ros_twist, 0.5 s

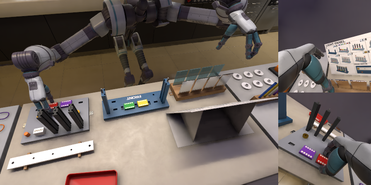R 553 -716 21, 3 2 -100, 98 -18 3, 45, tips 22 26 153, 29 92 154, 6 91 154. L 790 200 281, 22 -8 -97, -95 -24 -20, 119, tips 21 14 152, 30 -130 154, 6 -130 154. Camera 1136 -459 669, -57 27 -78, 40 91 2

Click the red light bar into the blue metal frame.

right_twist: {linear: {x: 0.000, y: 0.000, z: 0.000}, angular: {x: 0.00, y: 0.00, z: 0.00}}
right_gripper: {position: 0.036}
right_thumb: {thumb_x: 0.000, thumb_y: 0.000, thumb_z: 0.000}
right_index: {index_x: 0.000, index_y: -0.012, index_z: 0.001}
right_middle: {middle_x: 0.000, middle_y: -0.005, middle_z: 0.000}
left_twist: {linear: {x: 0.000, y: 0.000, z: 0.000}, angular: {x: 0.00, y: 0.00, z: 0.00}}
left_gripper: {position: 0.119}
left_thumb: {thumb_x: 0.000, thumb_y: 0.000, thumb_z: 0.000}
left_index: {index_x: 0.000, index_y: 0.000, index_z: 0.000}
left_middle: {middle_x: 0.000, middle_y: 0.000, middle_z: 0.000}
